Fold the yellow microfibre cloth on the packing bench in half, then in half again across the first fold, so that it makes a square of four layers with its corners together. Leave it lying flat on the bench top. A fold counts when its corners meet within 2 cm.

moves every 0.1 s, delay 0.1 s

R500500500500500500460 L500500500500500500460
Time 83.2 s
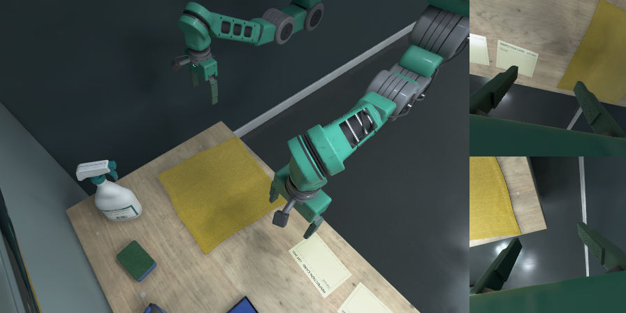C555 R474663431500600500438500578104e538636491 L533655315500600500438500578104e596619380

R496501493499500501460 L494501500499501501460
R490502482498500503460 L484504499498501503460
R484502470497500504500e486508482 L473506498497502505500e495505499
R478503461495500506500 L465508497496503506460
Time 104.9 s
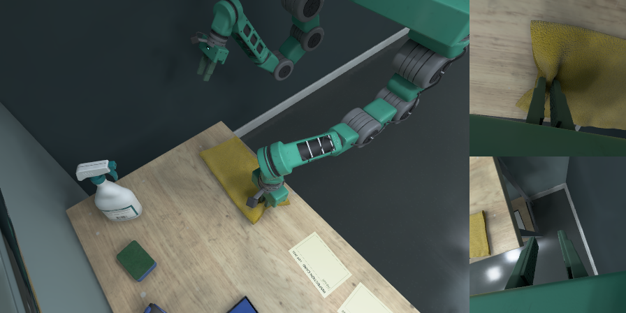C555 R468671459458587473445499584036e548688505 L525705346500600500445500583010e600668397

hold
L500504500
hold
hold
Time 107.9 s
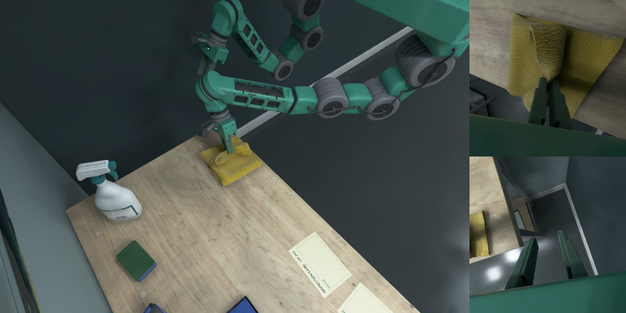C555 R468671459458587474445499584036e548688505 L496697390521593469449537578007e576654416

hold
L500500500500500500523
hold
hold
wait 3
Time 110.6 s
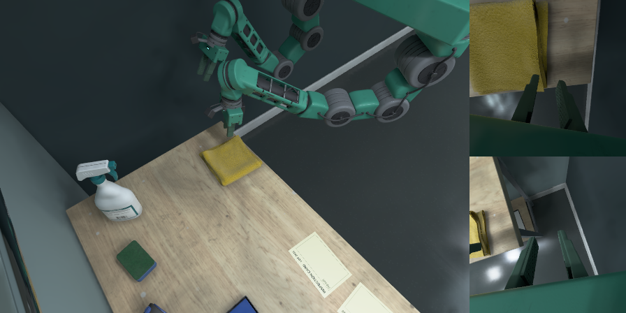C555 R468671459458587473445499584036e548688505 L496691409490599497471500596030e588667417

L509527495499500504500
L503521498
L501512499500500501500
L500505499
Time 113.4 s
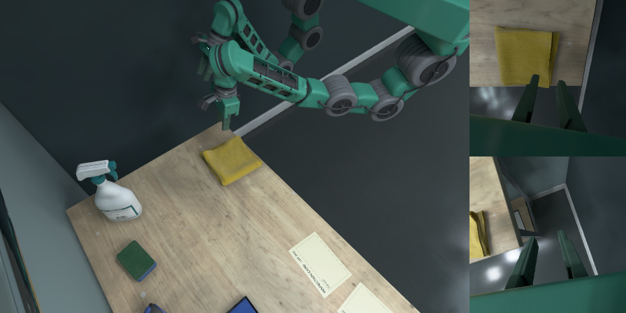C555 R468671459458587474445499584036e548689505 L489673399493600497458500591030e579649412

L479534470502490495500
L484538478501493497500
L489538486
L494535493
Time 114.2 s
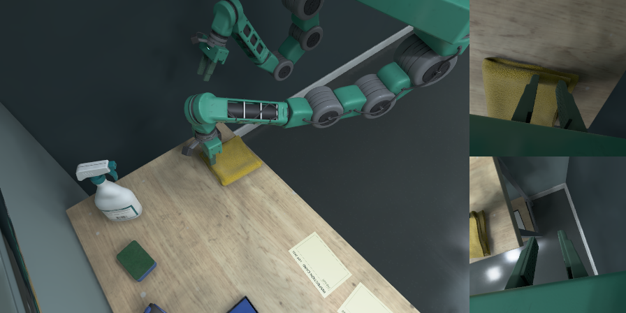C555 R468671459458587474445499584036e548689505 L478699384501600500446501584030e569654405

L500503500
L499500501
L498500503
L497500504
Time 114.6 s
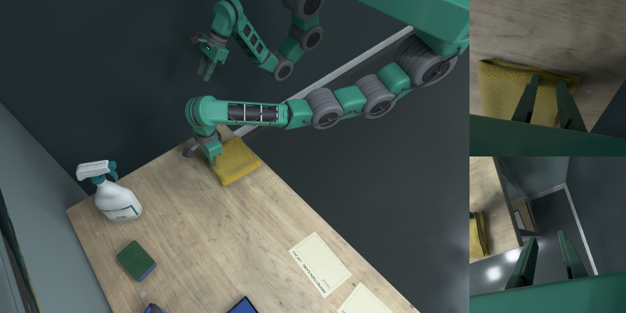C555 R468671459458587473445499584036e548689505 L478701384500600500446500584030e569655405

L497501504
L498500502
hold
hold
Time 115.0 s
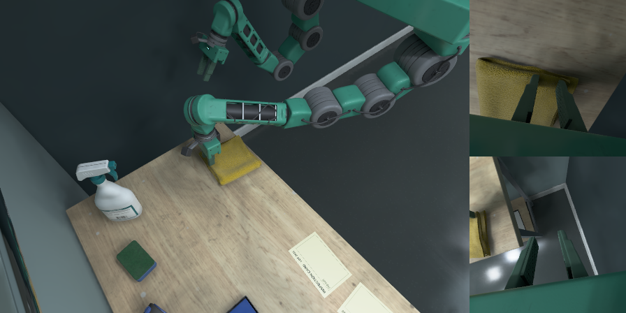C555 R468671459458587474445499584036e548689505 L477701385500600500446501584030e568654405

hold
L499498502
L498495503
L497492504
L496489504
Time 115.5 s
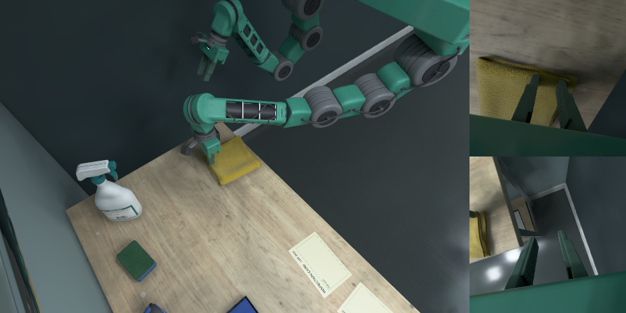C555 R468671459458587473445499584036e548689505 L477700386500600500446500584030e568654406

L496486504
L496485504
L497487504
L497490504
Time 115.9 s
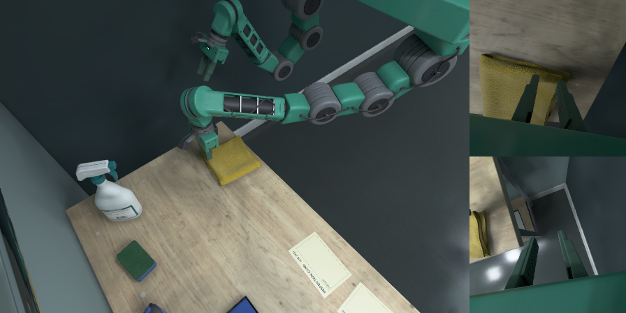C555 R468671459458587473445499584036e548689505 L475695388500600500446501584030e566650406

L499495502
hold
hold
hold
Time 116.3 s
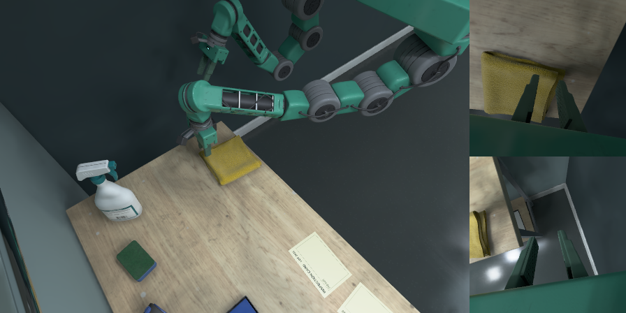C555 R468671459458587473445499584036e548689505 L475692389500600500446500584030e565649407

L501488499
L503476499
L507464498
L514461497
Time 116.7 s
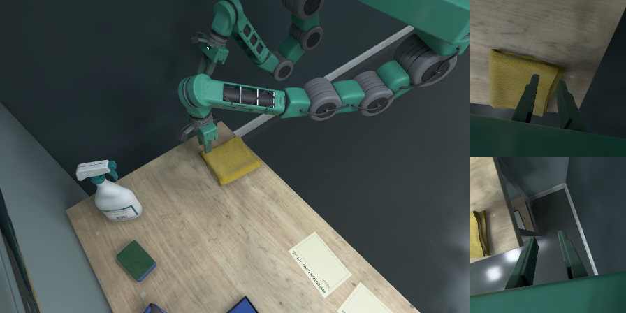C555 R468671459458587473445499584036e548689505 L476685388500600500446500584030e565646406

L522460496
L528463495
L533467495
L536470494
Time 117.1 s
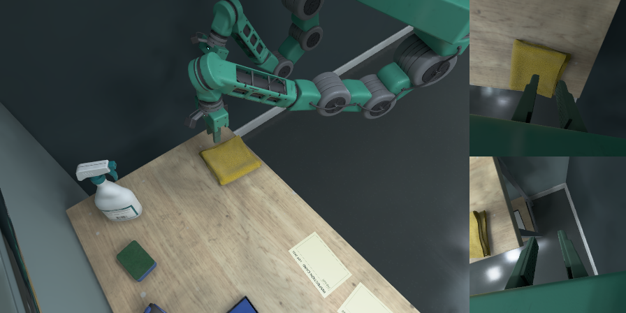C555 R468671459458587473445499584036e548689505 L485669387499600499446500584030e570641406

L538475493
L538478493
L531486494
L516495497500500500500
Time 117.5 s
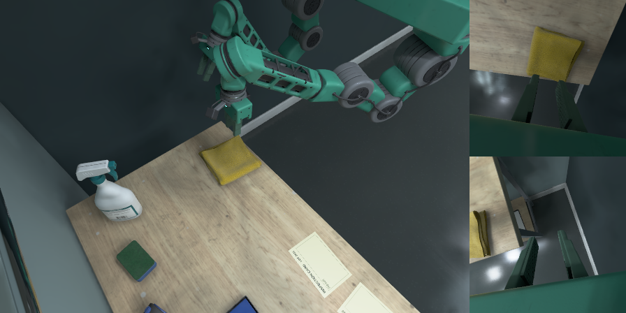C555 R468671459458587473445499584036e548689505 L499659384499600499446500584030e583633407

L505500499
hold
hold
hold
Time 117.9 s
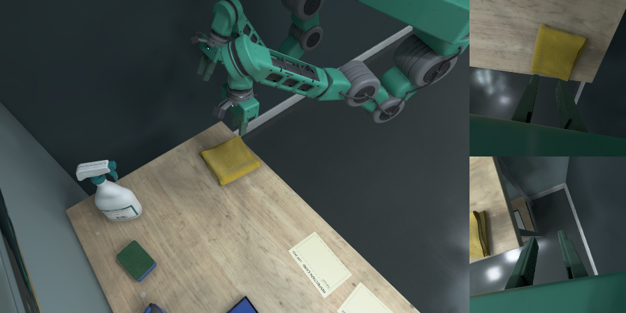C555 R468671460458587473445499584036e548689505 L503658383499600499446500584030e587632407

hold
hold
hold
hold
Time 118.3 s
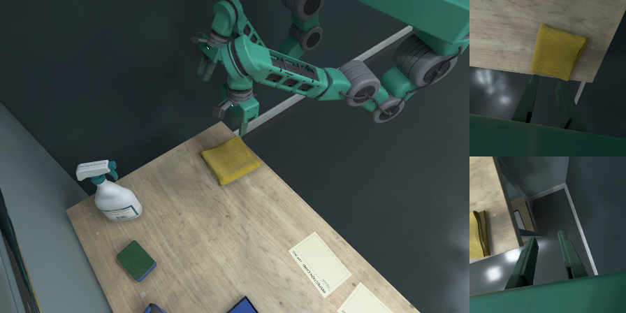C555 R468671459458587473445499584036e548689505 L503658383499600499446500584030e587632407

hold
hold
hold
hold
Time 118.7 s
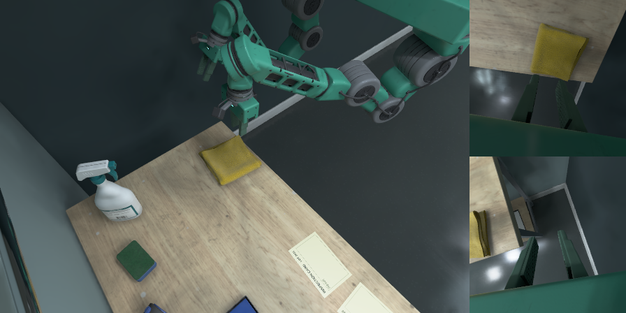C555 R468671459458587473445499584036e548689505 L503658383499600499446500584030e587632407

done
